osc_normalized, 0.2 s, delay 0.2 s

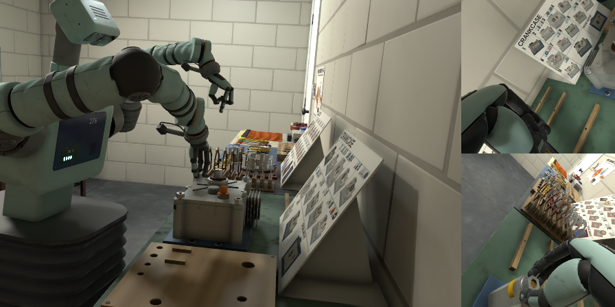R 366 170 977, 0 -1 -100, 9 100 -1, 15, tips 13 25 104, 17 53 106, 4 53 106. L 363 360 1141, 0 0 -100, -98 20 0, 0, tips 18 -37 67, 14 -40 105, 5 -37 62. Camera 741 -872 1241, -26 95 -18, 96 28 6

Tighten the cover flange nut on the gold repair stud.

[-0.004, 0.005, -0.001, 0.010, 0.008, -0.297, 0.86, -0.003, 0.019, 0.002, 0.000, 0.000, 0.000, -0.001, 0.016, 0.006, -0.003, 0.002, 0.000, 0.000, 0.000, 0.000, 1.00, 0.000, 0.000, 0.000, 0.000, 0.000, 0.000, 0.000, 0.000, 0.000]
